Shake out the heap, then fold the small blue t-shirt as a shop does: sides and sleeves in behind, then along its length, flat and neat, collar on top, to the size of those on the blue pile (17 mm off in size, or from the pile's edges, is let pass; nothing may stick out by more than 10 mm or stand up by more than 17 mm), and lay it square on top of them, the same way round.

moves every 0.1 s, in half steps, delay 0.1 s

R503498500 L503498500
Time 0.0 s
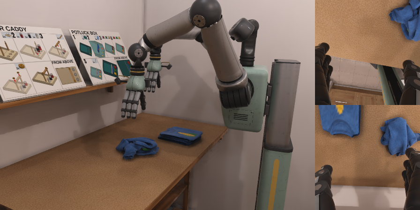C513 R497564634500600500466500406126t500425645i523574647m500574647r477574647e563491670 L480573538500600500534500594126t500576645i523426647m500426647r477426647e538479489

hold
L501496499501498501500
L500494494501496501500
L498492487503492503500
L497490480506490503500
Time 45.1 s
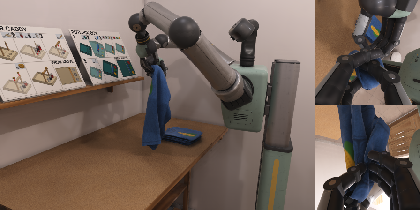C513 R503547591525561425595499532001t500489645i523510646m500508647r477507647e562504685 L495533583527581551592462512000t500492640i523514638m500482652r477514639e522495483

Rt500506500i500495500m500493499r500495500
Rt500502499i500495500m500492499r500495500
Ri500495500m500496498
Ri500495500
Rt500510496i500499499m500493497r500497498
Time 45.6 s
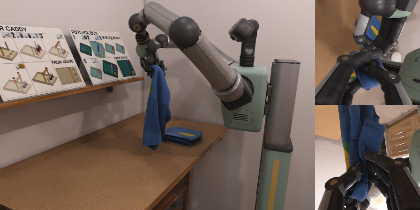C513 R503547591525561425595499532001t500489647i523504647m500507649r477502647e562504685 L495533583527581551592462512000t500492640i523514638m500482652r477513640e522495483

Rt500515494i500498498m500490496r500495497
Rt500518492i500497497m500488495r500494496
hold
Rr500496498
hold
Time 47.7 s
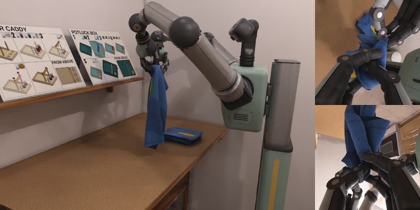C513 R505537599510564424599503515000t500493645i523499644m500510649r477497645e574500692 L495533583527581551592462512000t500492640i523514638m500482652r477513640e522495483

hold
hold
hold
hold
hold
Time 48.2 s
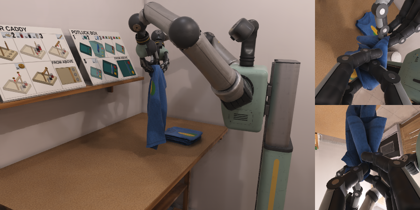C513 R505536599508564424599504513000t500493645i523499644m500510649r477497645e575500692 L495533583527581551592462512000t500492640i523514638m500482652r477514639e522495483

hold
hold
hold
hold
hold
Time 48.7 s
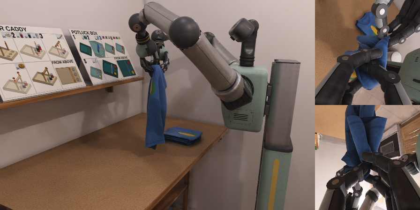C513 R505536599508564424599504513000t500493645i523499644m500510649r477497645e575500692 L495533583527581551592462512000t500492640i523514638m500482652r477513640e522495483

hold
hold
hold
hold
hold
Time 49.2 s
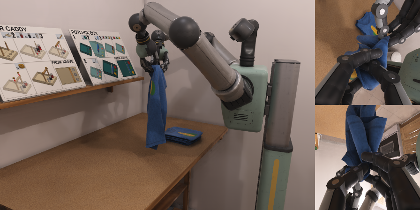C513 R505536599508564424599503513000t500493645i523499644m500510649r477497645e575500692 L495533583527581551592462512000t500492640i523514638m500482652r477514639e522495483

hold
hold
hold
Lt500484488m500533485
Lt500490493i500496502m500531487r500497501
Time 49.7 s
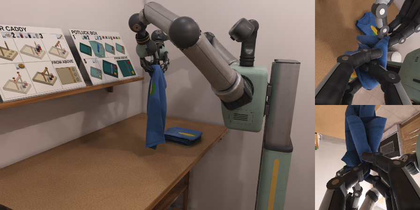C513 R505536599508564424599504513000t500493645i523499644m500510649r477497645e575500692 L495533583527581551592462512000t500492640i523514638m500482652r477514639e522495483

Lt500506501i500486505m500520491r500487504
Lt500517504i500480507m500510494r500480506
Lt500519505i500480506m500508494r500479506
Lt500519504m500507494r500483504
Lt500514502m500505496r500492502
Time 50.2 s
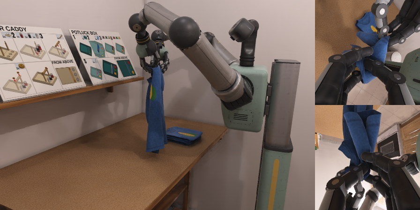C513 R505536600508564424599503513000t500493645i523499644m500510649r477497645e575500692 L495533583527581551592462512000t500503642i523497645m500487649r477496645e522495483

Lt500506500m500502498r500499500
Lt500500501m500499500
Lt500501500i500496500m500495501r500498500
Lt500499500r500498500
Lt500504500i500493501m500492501r500494500
